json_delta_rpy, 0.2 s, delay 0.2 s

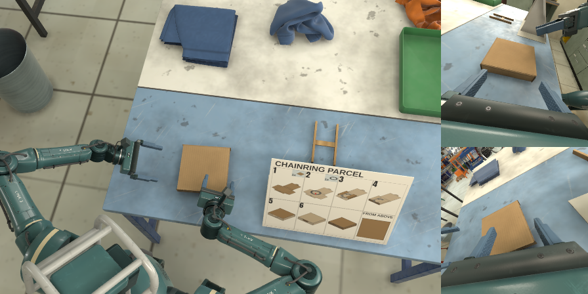R 477 -69 113, 81 26 -53, 17 -96 -22, 80. L 466 169 87, 29 -85 -45, -95 -32 0, 110. Base. Camera 88 -315 1455, 35 20 -92, 39 -92 -5

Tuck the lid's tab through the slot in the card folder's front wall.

{"done": true}
